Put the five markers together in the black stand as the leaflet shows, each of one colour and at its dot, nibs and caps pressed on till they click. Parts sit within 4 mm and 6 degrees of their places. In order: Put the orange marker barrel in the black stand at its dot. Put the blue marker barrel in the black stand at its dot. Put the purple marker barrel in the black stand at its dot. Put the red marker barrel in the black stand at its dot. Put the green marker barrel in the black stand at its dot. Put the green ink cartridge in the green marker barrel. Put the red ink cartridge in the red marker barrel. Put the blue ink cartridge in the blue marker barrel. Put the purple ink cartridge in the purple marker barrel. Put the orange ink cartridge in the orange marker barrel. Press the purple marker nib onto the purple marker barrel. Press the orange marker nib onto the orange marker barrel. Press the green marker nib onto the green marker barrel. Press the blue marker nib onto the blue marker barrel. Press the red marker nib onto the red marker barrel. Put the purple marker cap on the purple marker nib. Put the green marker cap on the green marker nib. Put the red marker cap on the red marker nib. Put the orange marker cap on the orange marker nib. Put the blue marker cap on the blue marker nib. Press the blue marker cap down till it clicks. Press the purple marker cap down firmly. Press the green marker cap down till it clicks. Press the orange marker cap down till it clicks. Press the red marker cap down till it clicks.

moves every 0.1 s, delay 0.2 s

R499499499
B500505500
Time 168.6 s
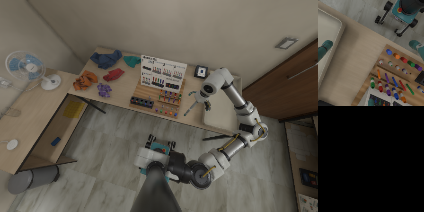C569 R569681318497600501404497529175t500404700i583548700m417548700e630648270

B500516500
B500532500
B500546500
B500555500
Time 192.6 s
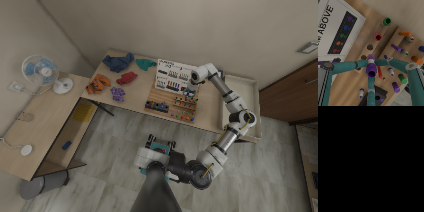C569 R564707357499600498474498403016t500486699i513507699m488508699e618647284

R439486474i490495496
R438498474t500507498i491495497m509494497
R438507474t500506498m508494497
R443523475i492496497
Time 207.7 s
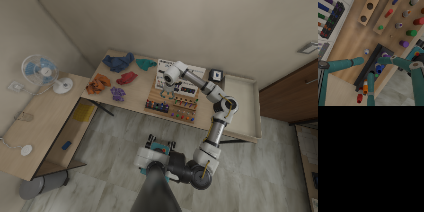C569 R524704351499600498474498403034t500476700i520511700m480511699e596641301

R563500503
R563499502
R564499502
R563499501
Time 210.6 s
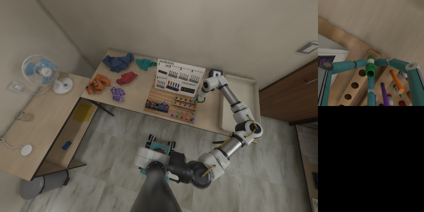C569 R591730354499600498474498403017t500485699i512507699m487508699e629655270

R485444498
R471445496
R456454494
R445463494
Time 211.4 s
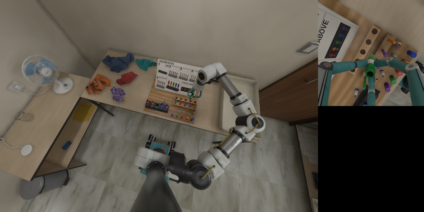C569 R570701352500600498474498403015t500486698i511507698m488508699e623643278

R434496493
R434497493
R433498493m518486492
R432499493
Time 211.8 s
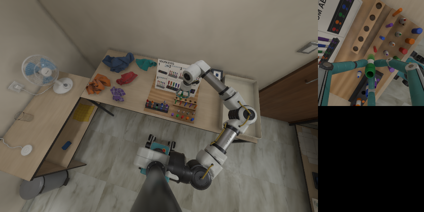C569 R550699350500600498474498403015t500486698i511507698m488508699e614639287

R432499493
R433499493500500501500
R433499493
R436503493
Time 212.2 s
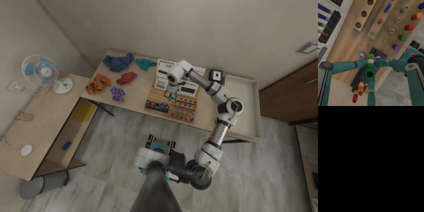C569 R523699347500600498474498403015t500485698i510507698m488508699e600638298

R447519494t500514495i484489493m517485492
R462537495
R480546498
R493544499t500516495i484489493m519486491
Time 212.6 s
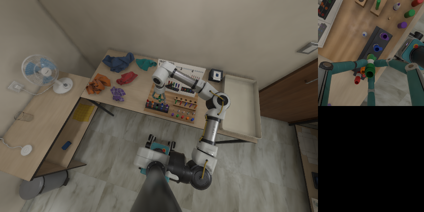C569 R505701345499600497474497403015t500485698i510507698m488508699e585638306

R498535499
R499525499i483488492m519485490
R499514499
hold
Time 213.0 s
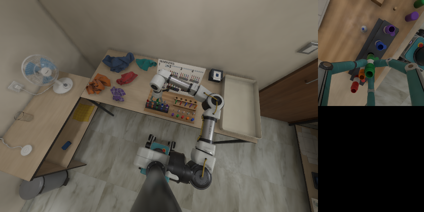C569 R500717345499600497474497404015t500485699i510506698m488507699e582646308

Ri483489493m518486492
hold
hold
R498500499
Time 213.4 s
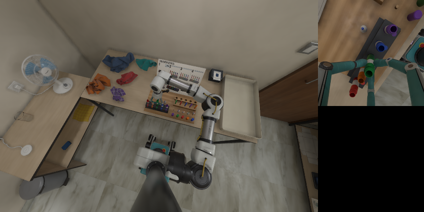C569 R500720345499600498474497404015t500484699i510506698m488507698e582648308

R497501499t500515495i485490493m517486492
R497503500
R498505500
R499508500
R499510499
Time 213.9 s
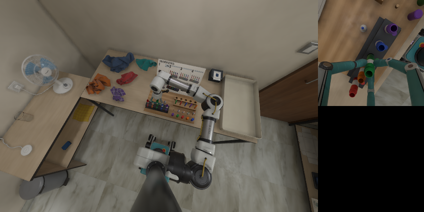C569 R499721345499600498474497403015t500484699i510506698m488507698e582649308

R499513498
R499516497
R500516497
R500514498
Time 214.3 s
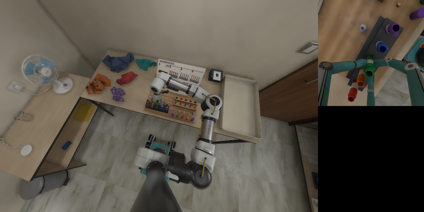C569 R499724345499600498474497403015t500484699i510506698m488507698e582651308

R499508499
Rt500516495i485489493m517485492
hold
hold
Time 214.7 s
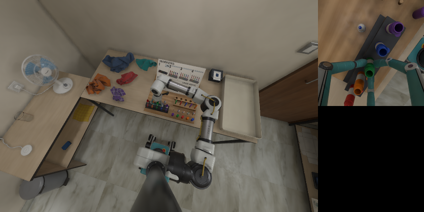C569 R500730344499600498474497403015t500484699i510506698m488507698e582653308

Rt500512496i489492495m513489494
Rt500504499i496497499m504496499
Rt500499500i501500500m499500500
Rt500499500i501501500m499501500
Rt500499500i501501500m499501500
Rt500498500i502501500m498501500
Rt500495500i506503500m495502500
Ri506504500m495503500
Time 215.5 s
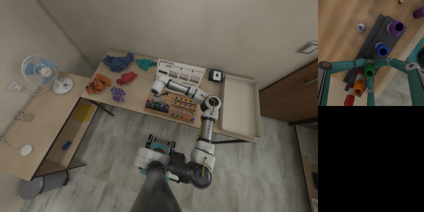C569 R499730344499600498474497403019t500482699i512507698m486508699e582654308

Ri505503500
Ri503502501
hold
R499498500
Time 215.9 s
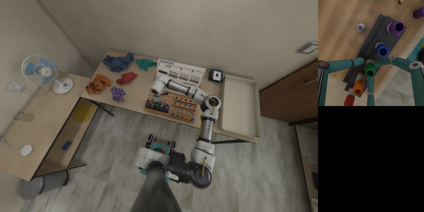C569 R499730344499600498474497403032t500477699i518511699m480511699e582654308

R499496500
R499490499e500492500
R499482499500500499500
R500470499
R502461499
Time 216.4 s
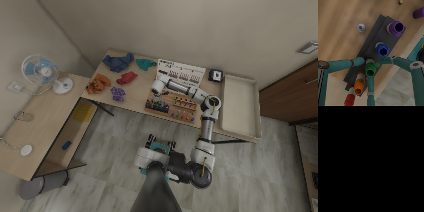C569 R499729344499600497474497403033t500477699i520512699m480511699e582653308

R516461501
R532467503
R548480506
R557491507
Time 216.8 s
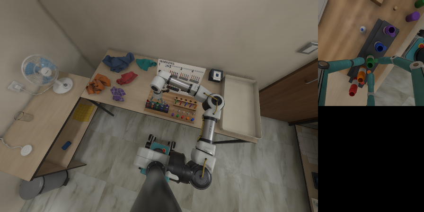C569 R501717344500600498474498403033t500477699i520512699m480511699e583646307

R560498507
R560501507
R556507507
R551513507
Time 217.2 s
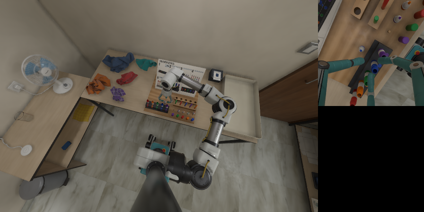C569 R517712346499600498474498403033t500477699i520512699m480511699e598644300

R539520505
R527524503
R514522501
R506517500
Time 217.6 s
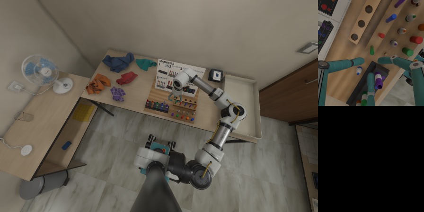C569 R539716350499600498474497404033t500477699i520512699m480511699e609647293

R501509500
hold
hold
hold
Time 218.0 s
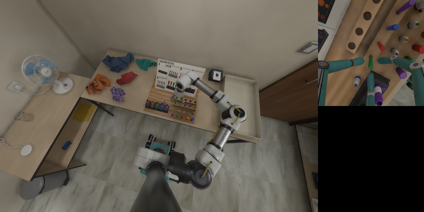C569 R543723350499600497474497403033t500477699i520512699m480511699e611650291

Rt500502500i498499500m501499500
Rt500508500i493496500m506497500
Rt500511500i490494500m509495500
Rt500511500i490494500m509495500
Rt500504499i495497498m505497499
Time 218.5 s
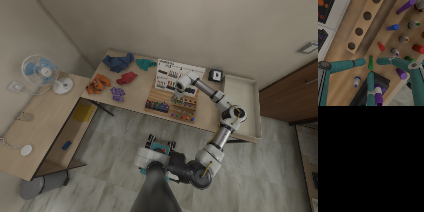C569 R543723350500600498474498403027t500481699i517510700m482510699e611651291

R499499499t500514495i482490492m517490493
Rt500523490i471484485m529484486
Rt500529487i464480480m536480480
R499498499m537479479
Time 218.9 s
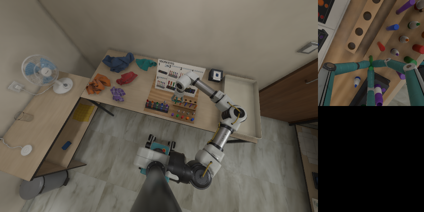C569 R543723350500600498474498403007t500491698i508504698m491505698e611651291

R499491499t500526488
R498482499t500525488
R498467499t500525489i466481481m536480480
R496456500
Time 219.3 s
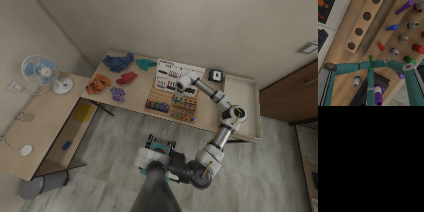C569 R543722350500600497474497403004t500494697i507504698m491505698e611650291

R490448499i465481480m537479479
R480446497
R467452496
R456461495t500524489i465482481e470476517
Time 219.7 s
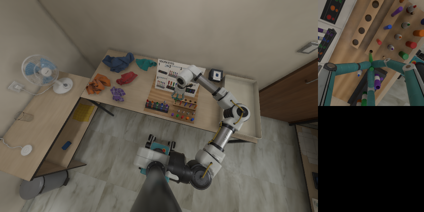C569 R541707350499600498474498404004t500494697i507504698m491505698e610644291

R445474494
R440486494
R438495493
R441499493
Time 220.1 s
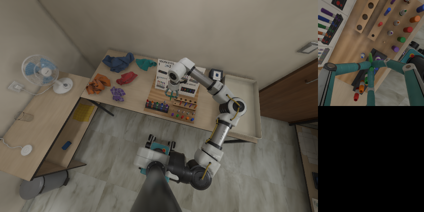C569 R525694348500600498474498403004t500494697i507504698m491505698e600635297

R448501492
R457503493i464483480
R470505495
R481506497
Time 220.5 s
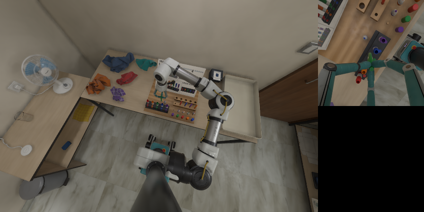C569 R506694346500600497474497403004t500494697i507504698m491505698e586633304

R490505498
R495502498500500501500m538479478
hold
R499499499
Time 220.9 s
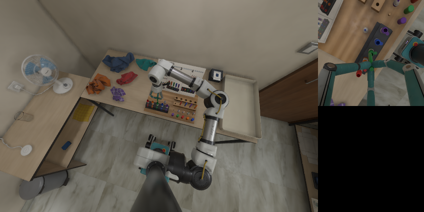C569 R500696345500600497474497404004t500494697i507504698m491505698e580634306

hold
hold
R499499497
R498500496
R498500496
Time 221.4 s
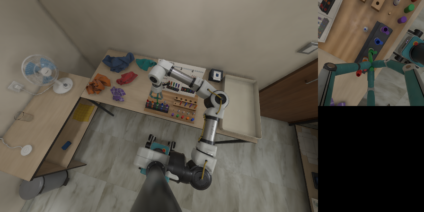C569 R500696345499600497474497404004t500494697i507504698m491505698e580634306

R498501497
R498502498i463484480m539479477
R499503499
R499504500
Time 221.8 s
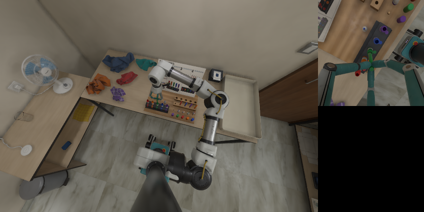C569 R499697344499600497474497404004t500494697i507504698m491505698e581634306

R499504499
R498505499
R498506499
hold
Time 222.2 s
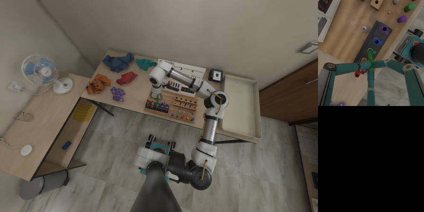C569 R499698344499600497474497404004t500494697i507504698m491505698e581635306

hold
Rm540479476
hold
hold
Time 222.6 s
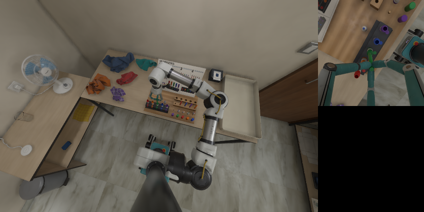C569 R499700344499600497474497404004t500494697i507504698m491505698e581636307

R499508500
R499517500
R499529501
R499536501
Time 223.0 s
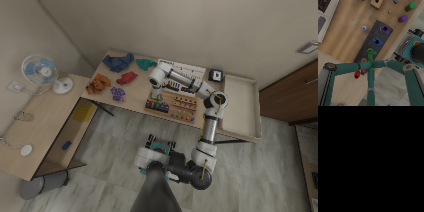C569 R499700344499600497474497404004t500494697i507504698m491505698e581636307

R499538500
R499533500
R499525501
R499518501
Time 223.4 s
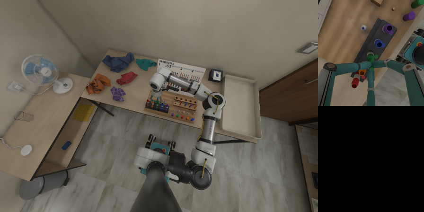C569 R499714344499600497474497404004t500494697i507504698m491505698e581643307

R499510500
hold
Rt499523490i462484479m541480475
hold
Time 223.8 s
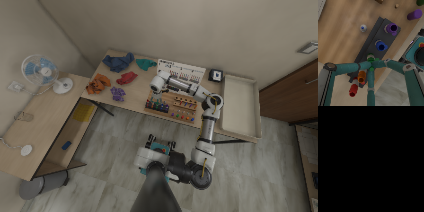C569 R499720344499600497474497404004t500494697i507504698m491505698e581647308

hold
Rt500512496i480492492m522489490
Rt500500499i500500501m500500501
Rt500499500i501500500m499500500
Rt500499500i501501500m499500500
Rt500499500i501501499m499500499
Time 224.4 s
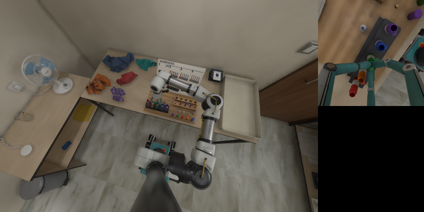C569 R499720345499600497474497404006t500493697i508505699m490506699e581647308

R499498499t500498499i501501499m499501499
Rt500493501i506503500m495503500
Rt500492502i506503501
Rt500493502i505503501
